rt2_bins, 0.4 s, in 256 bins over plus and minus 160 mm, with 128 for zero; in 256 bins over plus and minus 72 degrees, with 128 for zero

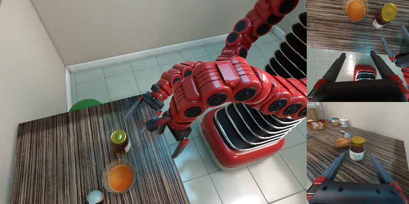R 805 82 830, 81 47 -34, 50 -87 0, 80. L 718 224 907, 15 -1 -99, 19 -98 4, 80. Camera 833 452 1488, -16 -56 -81, -96 29 -1

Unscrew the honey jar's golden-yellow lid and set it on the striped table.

0 128 128 127 128 128 128 0 129 128 127 128 128 128 0
